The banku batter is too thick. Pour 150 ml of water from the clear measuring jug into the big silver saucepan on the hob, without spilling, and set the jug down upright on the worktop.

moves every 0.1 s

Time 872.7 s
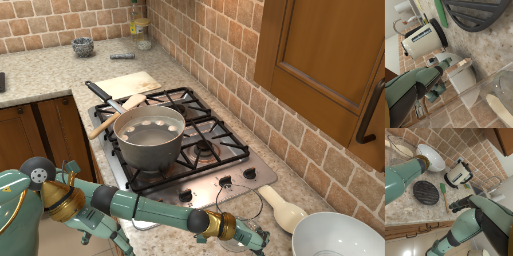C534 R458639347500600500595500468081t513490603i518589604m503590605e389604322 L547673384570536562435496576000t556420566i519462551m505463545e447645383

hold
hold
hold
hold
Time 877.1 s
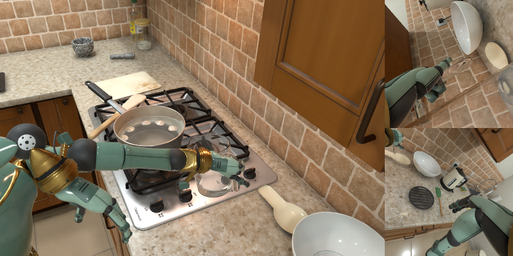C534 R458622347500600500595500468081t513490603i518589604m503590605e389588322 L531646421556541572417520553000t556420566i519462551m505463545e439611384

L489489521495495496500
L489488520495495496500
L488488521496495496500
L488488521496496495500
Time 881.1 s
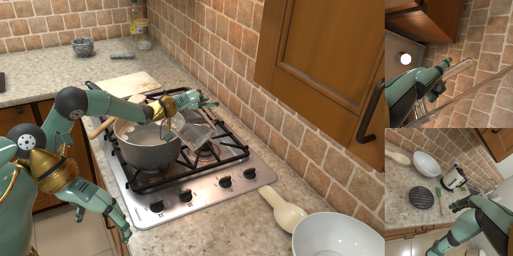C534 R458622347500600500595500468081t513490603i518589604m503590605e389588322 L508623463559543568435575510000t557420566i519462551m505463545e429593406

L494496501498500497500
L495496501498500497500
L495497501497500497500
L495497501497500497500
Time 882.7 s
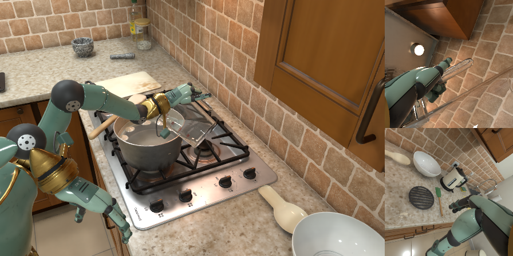C534 R458622347500600500595500468081t513490603i518589604m503590605e389588322 L504620466566539564447585502000t557420566i519462551m505463545e427591411

L498499500499500499500
L498499499
L498499499500500500500
hold
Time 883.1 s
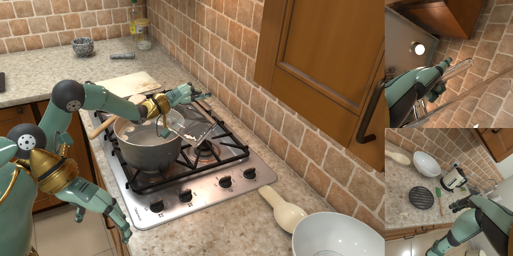C534 R458622347500600500595500468081t513490603i518589604m503590605e389588322 L504620466566539564448585502000t557420566i519462551m505463545e427592411

hold
hold
hold
hold
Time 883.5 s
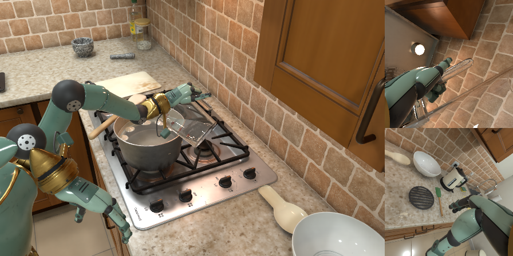C534 R458622347500600500595500468081t513490603i518589604m503590605e389588322 L504620466566539564448585502000t557420566i519462551m505463545e427592411

hold
hold
L497498499
L496498499499500500500
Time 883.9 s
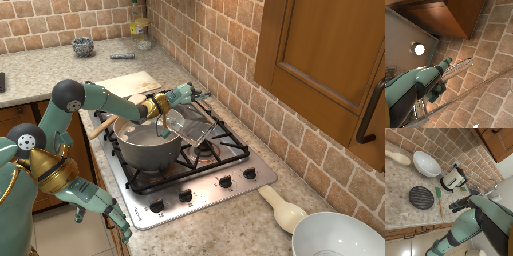C534 R458622347500600500595500468081t513490603i518589604m503590605e389588322 L504620466566539564448585502000t557420566i519462551m505463545e427592411

L496498499499500499500
L497498499499500499500
L497498499
L497498499499500499500
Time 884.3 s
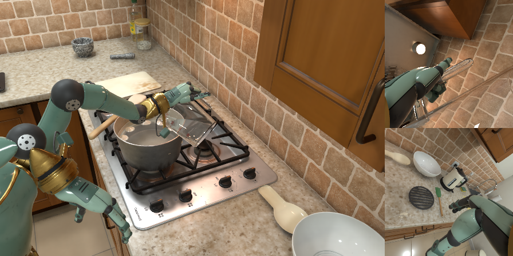C534 R458622347500600500595500468081t513490603i518589604m503590605e389588322 L503620466567539564449586501000t557420566i519462551m505463545e426591411

L496498499
hold
hold
hold
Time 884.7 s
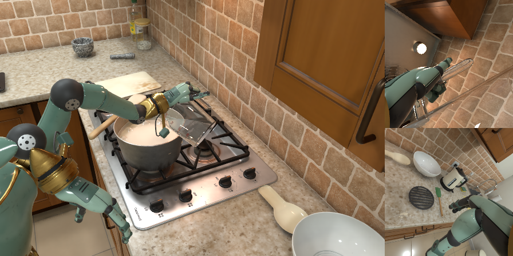C534 R458622347500600500595500468081t513490603i518589604m503590605e389588322 L503620466567539564450586501000t557420566i519462551m505463545e426591411

hold
hold
hold
hold
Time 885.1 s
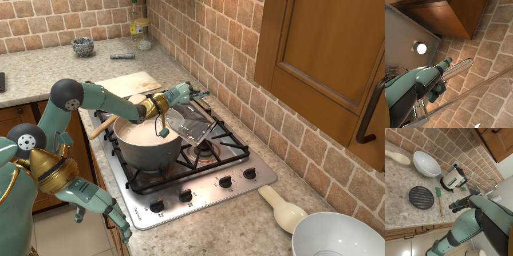C534 R458622347500600500595500468081t513490603i518589604m503590605e389588322 L503620466567539564450586501000t557420566i519462551m505463545e426591411

hold
hold
hold
hold
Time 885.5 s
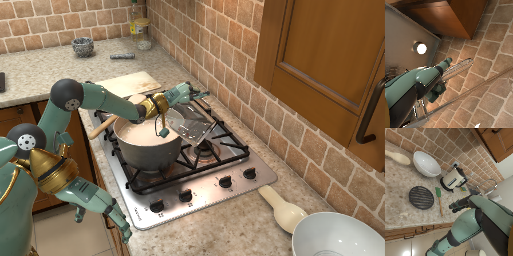C534 R458622347500600500595500468081t513490603i518589604m503590605e389588322 L503620466567539564450586501000t557420566i519462551m505463545e426591411

hold
hold
hold
hold
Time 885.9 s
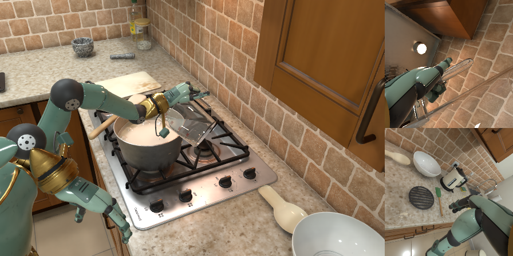C534 R458622347500600500595500468081t513490603i518589604m503590605e389588322 L503620466567539564450586501000t557420566i519462551m505463545e426591411

hold
hold
hold
hold
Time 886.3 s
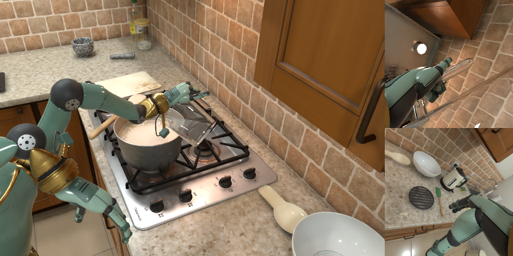C534 R458622347500600500595500468081t513490603i518589604m503590605e389588322 L503620466567539564450586501000t557420566i519462551m505463545e426591411

hold
hold
hold
hold
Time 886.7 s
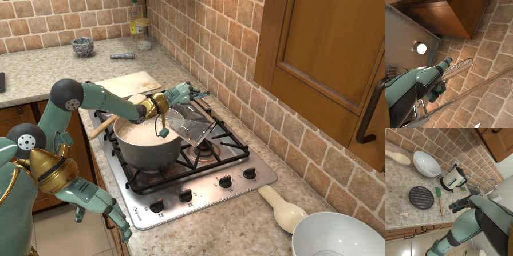C534 R458622347500600500595500468081t513490603i518589604m503590605e389588322 L503620466567539564450586501000t557420566i519462551m505463545e426591411

hold
hold
hold
hold
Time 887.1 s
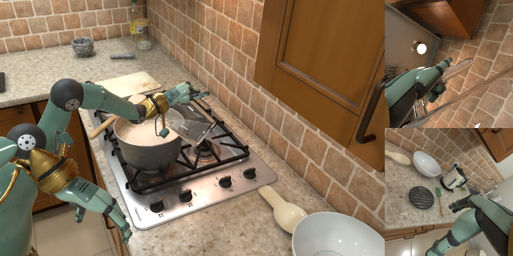C534 R458622347500600500595500468081t513490603i518589604m503590605e389588322 L503620466567539564450586501000t557420566i519462551m505463545e426591411

hold
hold
hold
hold
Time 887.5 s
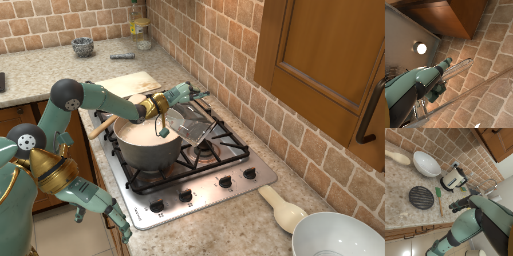C534 R458622347500600500595500468081t513490603i518589604m503590605e389588322 L503620466567539564450586501000t557420566i519462551m505463545e426591411

hold
hold
hold
hold
